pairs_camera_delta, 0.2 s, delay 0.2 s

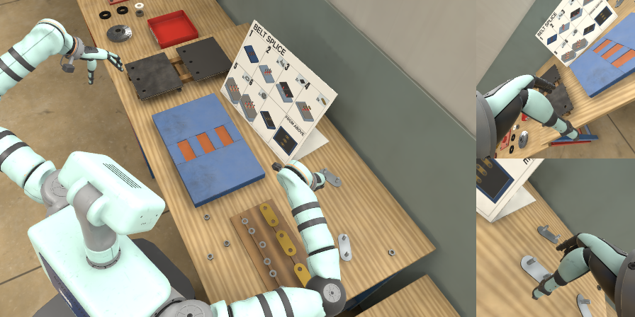R 222 99 1110, 0 56 83, 87 -40 27, 58, tips 12 -10 103, 13 85 105, 5 36 64. L -406 -258 1114, 0 56 83, -80 50 -34, 81, tips 13 10 103, 18 -89 104, 3 -90 105. Base. Camera 1887, 0 -55 -83

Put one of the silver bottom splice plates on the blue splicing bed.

R: position x=-1 y=+8 z=+11 grip=-16 thumb thumb_x=+1 thumb_y=+12 thumb_z=-3 index index_x=+0 index_y=-12 index_z=-9 middle middle_x=+0 middle_y=+0 middle_z=-1 | L: position x=+0 y=+0 z=+0
